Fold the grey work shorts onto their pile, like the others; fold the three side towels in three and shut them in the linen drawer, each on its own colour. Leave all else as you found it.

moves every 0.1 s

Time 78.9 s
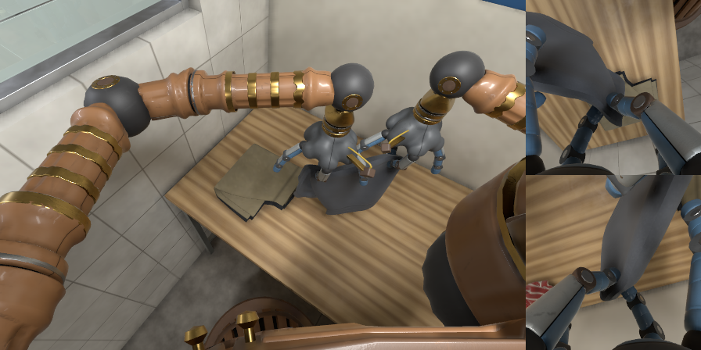C557 R591646350500600500518500598004t500500676i616500677m498525676r384500677e664585277 L540646341499600500481500402005t500500676i615500677m504476676r384500677e436582335 E485557

L499498498
hold
hold
hold
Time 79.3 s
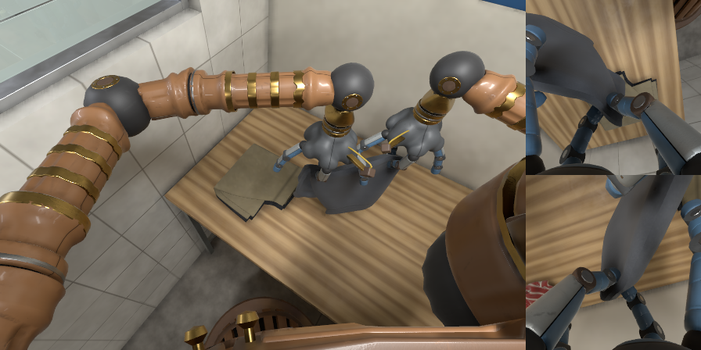C557 R591646350500600500518500598004t500500676i616500677m498525676r384500677e664585277 L540646341499600500481500402005t500500676i615500677m504476676r384500677e436582335 E485557

hold
hold
hold
hold
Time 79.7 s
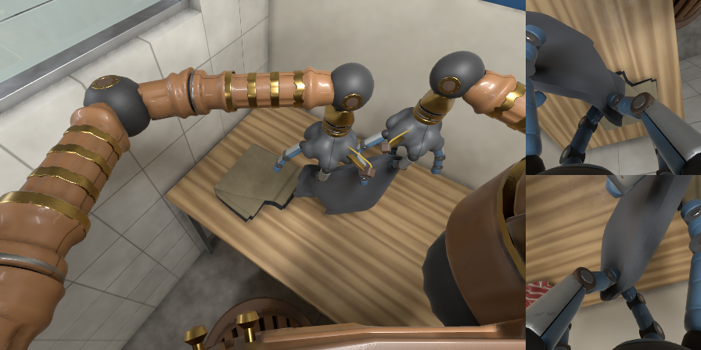C557 R591646350500600500518500598004t500500676i616500677m498525676r384500677e664585277 L540646341499600500481500402005t500500676i615500677m504476676r384500677e436582335 E485557

hold
hold
hold
hold
